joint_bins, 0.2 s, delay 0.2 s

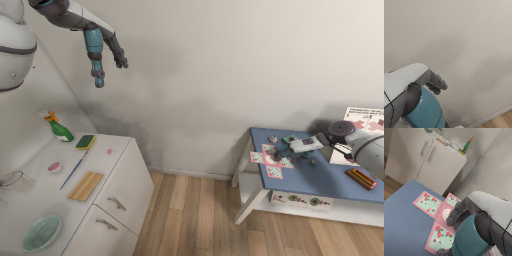R joints 65 63 -55 75 115 -71 -88, 663 -471 22, 2 6 -100, 12 99 7, 61, tips 25 30 153, 30 111 155, 6 110 154. L joints 86 54 -26 125 67 -113 47, 599 291 494, 0 0 -100, -100 0 0, 119, tips 21 14 152, 30 -130 154, 6 -130 154. Torso joints 494. Base. Camera 187 8 666, 72 6 -69, 9 -100 0

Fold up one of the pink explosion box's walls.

131 128 125 132 120 129 136 100 128 128 128 128 128 128 128 128 128 128 128 128 128 128 128 128 255 128 128 128 128 128 128 128 128 128 128 128 128 128
